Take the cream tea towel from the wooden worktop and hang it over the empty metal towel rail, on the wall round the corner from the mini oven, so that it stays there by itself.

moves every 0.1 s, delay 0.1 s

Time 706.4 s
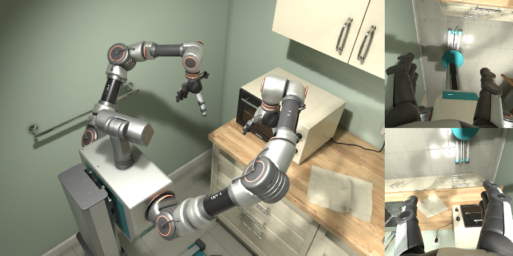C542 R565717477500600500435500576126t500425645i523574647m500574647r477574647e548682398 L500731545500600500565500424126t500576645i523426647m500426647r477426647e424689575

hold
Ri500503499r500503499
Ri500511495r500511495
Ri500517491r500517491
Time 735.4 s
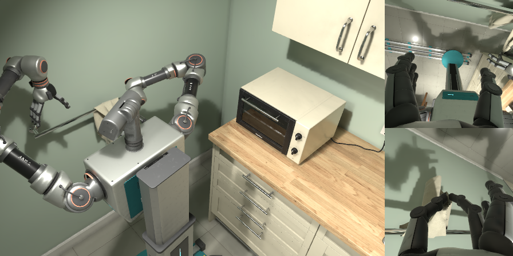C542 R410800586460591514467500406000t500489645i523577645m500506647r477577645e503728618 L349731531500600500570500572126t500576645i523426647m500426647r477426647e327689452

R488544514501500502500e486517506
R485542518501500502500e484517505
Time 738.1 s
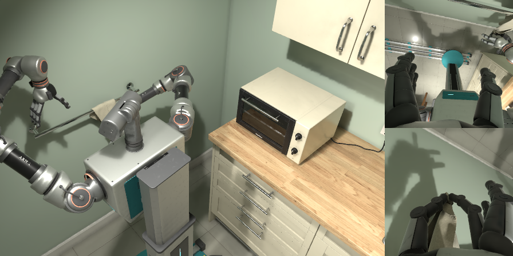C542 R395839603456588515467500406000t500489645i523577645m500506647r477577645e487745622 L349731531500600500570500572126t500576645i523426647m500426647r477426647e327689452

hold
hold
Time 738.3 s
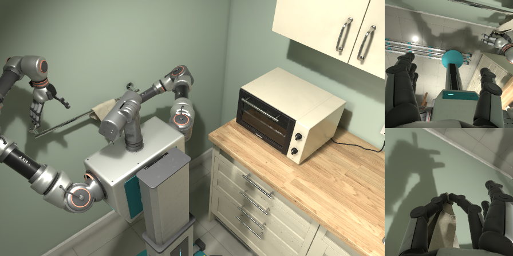C542 R395839603456588515467500406000t500489645i523577645m500506647r477577645e487745622 L349731531500600500570500572126t500576645i523426647m500426647r477426647e327689452

hold
hold
Rt500525486m500464475
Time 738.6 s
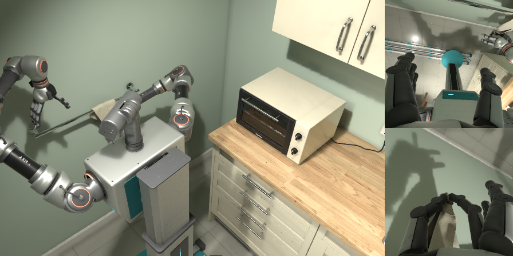C542 R395839603456588515467500406000t500489645i523577645m500506647r477577645e487745622 L349731531500600500570500572126t500576645i523426647m500426647r477426647e327689452

Rt500509497i500506498m500480490r500506498
Rt500470507i500516492m500525506r500516492
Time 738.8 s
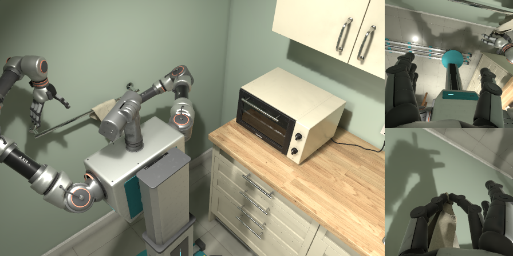C542 R395839603456588515467500406000t500489645i523579645m500506647r477579645e487745622 L349731531500600500570500572126t500576645i523426647m500426647r477426647e327689452

Rt500440502i500519489m500561502r500519489
Rt500442500i500515490m500565500r500515490
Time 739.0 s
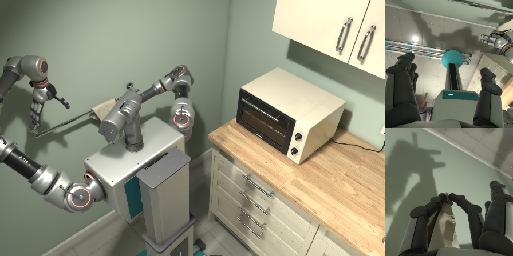C542 R395839603456588515467500406040t500469651i523591639m500526653r477591639e487745622 L349731531500600500570500572126t500576645i523426647m500426647r477426647e327689452

Rt500458494i500510492m500548493r500510492
Rt500477494i500507494m500521494r500507494
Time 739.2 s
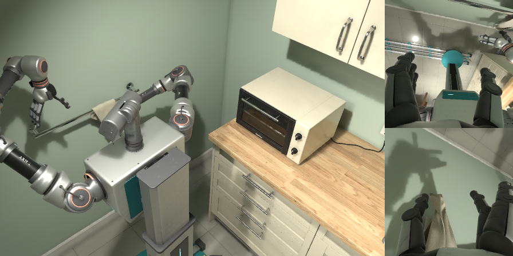C542 R395839603456588515467500406112t500436649i523598633m500566650r477598633e487745622 L349731531500600500570500572126t500576645i523426647m500426647r477426647e327689452

Rt500487496
hold
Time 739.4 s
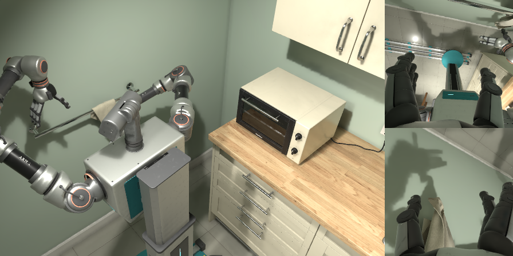C542 R395839603456588515467500406126t500426646i523601630m500573647r477601630e487745622 L349731531500600500570500572126t500576645i523426647m500426647r477426647e327689452

Rt500497499
Rt500500499i500501499r500501499
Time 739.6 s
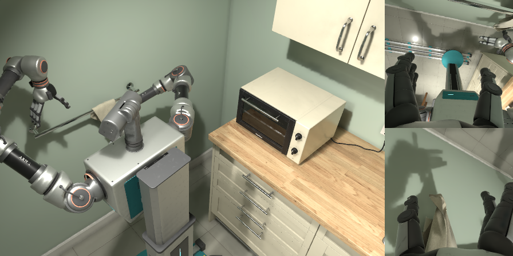C542 R395839603456588515467500406126t500424645i523602630m500573647r477602630e487745622 L349731531500600500570500572126t500576645i523426647m500426647r477426647e327689452

hold
hold
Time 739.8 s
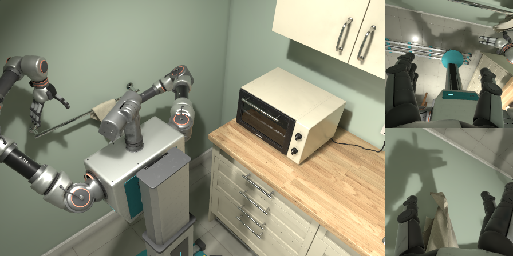C542 R395839603456588515467500406126t500425645i523602629m500573647r477602629e487745622 L349731531500600500570500572126t500576645i523426647m500426647r477426647e327689452

hold
hold
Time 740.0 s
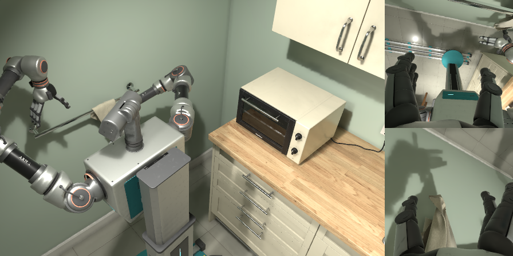C542 R395839603456588515467500406126t500425645i523603629m500573647r477603629e487745622 L349731531500600500570500572126t500576645i523426647m500426647r477426647e327689452

hold
R501499500
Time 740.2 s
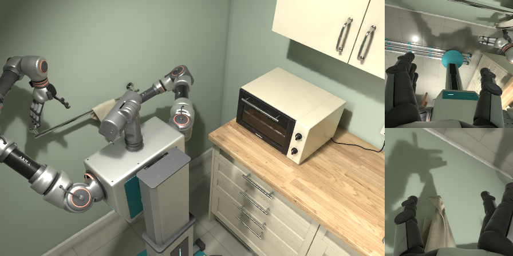C542 R395839603456588515467500406126t500425645i523603629m500573647r477603629e487745622 L349731531500600500570500572126t500576645i523426647m500426647r477426647e327689452

R504497497500500499500
R508495493499500498500
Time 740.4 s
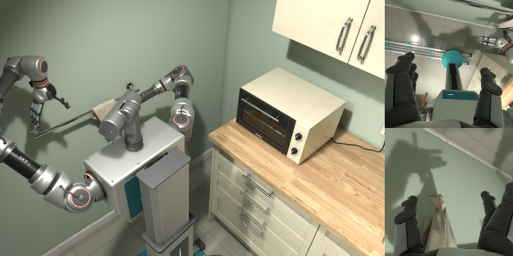C542 R396839603456589515467500406126t500425645i523603629m500573647r477603629e488745622 L349731531500600500570500572126t500576645i523426647m500426647r477426647e327689452

R514492487499500496500e505491500
R519488483499500495500e505488499
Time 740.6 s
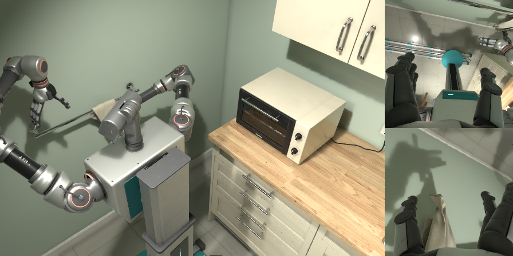C542 R399837600459590514467500406126t500425645i523603629m500573647r477603629e489743622 L349731531500600500570500572126t500576645i523426647m500426647r477426647e327689452

R523483479498500493500
R526479477497501492500
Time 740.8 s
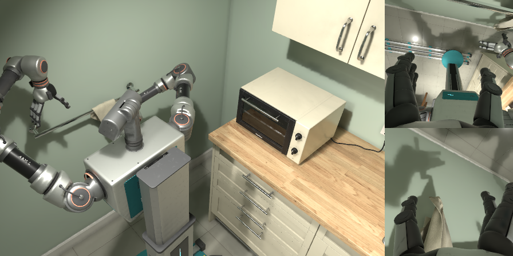C542 R404833595463592513467500406126t500425645i523603629m500573647r477603629e491741621 L349731531500600500570500572126t500576645i523426647m500426647r477426647e327689452

R526472479497501493500
R525467482498500494500e519481497
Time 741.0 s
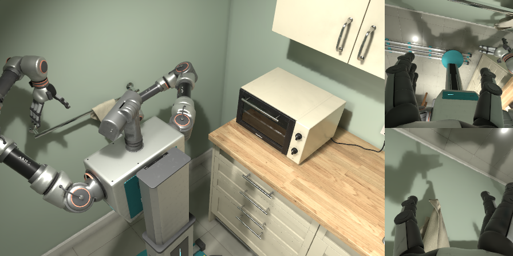C542 R410827591467594512466500406126t500425645i523603629m500573647r477603629e494738621 L349731531500600500570500572126t500576645i523426647m500426647r477426647e327689452

R523459486498500496500e522480494
R521453490499500497500e528482493
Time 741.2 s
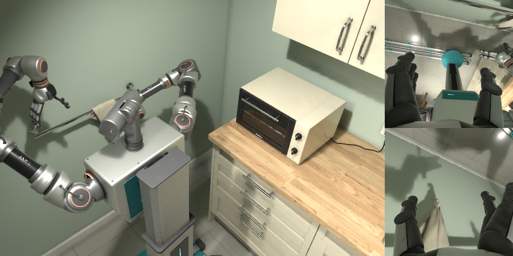C542 R415819587470595511466500406126t500425645i523603629m500573647r477603629e500733620 L349731531500600500570500572126t500576645i523426647m500426647r477426647e327689452

R519451492e529485492
R517452494499500498500e526486491
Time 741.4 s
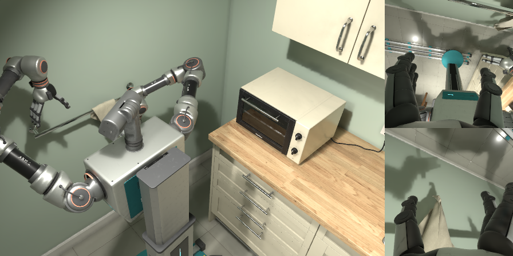C542 R418810586471595510467500406126t500425645i523603629m500573647r477603629e503732619 L349731531500600500570500572126t500576645i523426647m500426647r477426647e327689452

R515458496499500498500e523489492
R512464497499500498500e517491493
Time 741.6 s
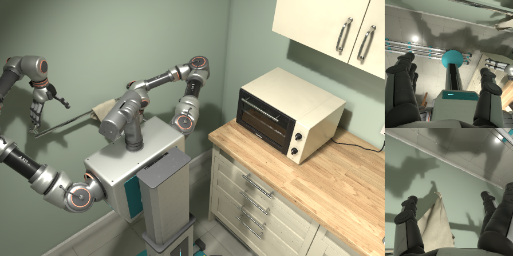C542 R423798584472595510467500406126t500425645i523603629m500573647r477603629e512728616 L350731531500600500570500572126t500576645i523426647m500426647r477426647e327689452

R509473497
R506480498
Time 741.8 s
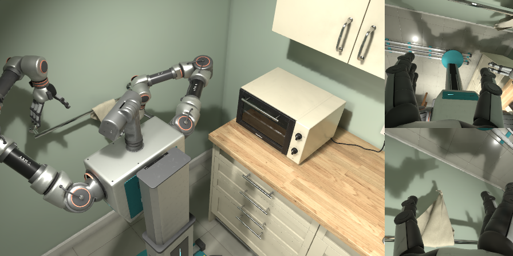C542 R425792583473596509467500406126t500425645i523603629m500573647r477603629e515726614 L350731531500600500570500572126t500576645i523426647m500426647r477426647e327689452

R503489499
hold
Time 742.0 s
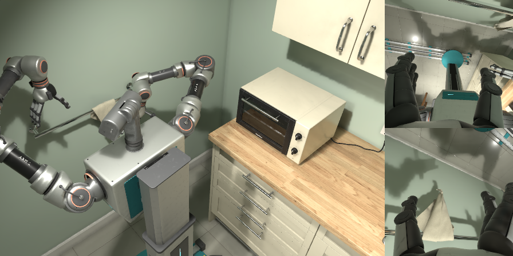C542 R426789583473596509467500406126t500425645i523603629m500573647r477603629e516726614 L350731531500600500570500572126t500576645i523426647m500426647r477426647e327689452

hold
hold
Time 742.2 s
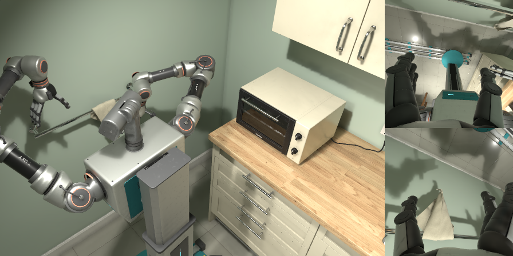C542 R426789583473596509467500406126t500425645i523603629m500573647r477603629e516726614 L349731531500600500570500572126t500576645i523426647m500426647r477426647e327689452

hold
hold
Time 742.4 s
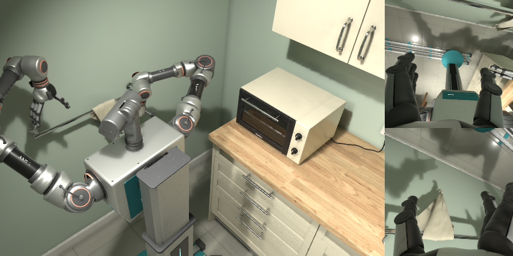C542 R426789583473596509467500406126t500425645i523603629m500573647r477603629e516726614 L349731531500600500570500572126t500576645i523426647m500426647r477426647e327689452

hold
hold
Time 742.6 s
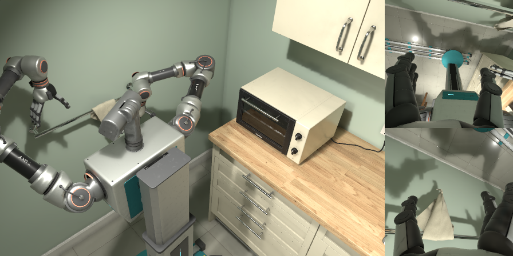C542 R426789583473596509467500406126t500425645i523603629m500573647r477603629e516726614 L350731531500600500570500572126t500576645i523426647m500426647r477426647e327689452

hold
hold
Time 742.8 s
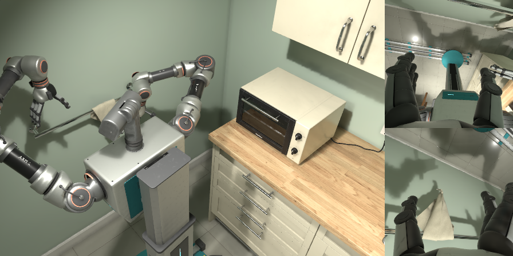C542 R426789583473596509467500406126t500425645i523603629m500573647r477603629e516726614 L349731531500600500570500572126t500576645i523426647m500426647r477426647e327689452

hold
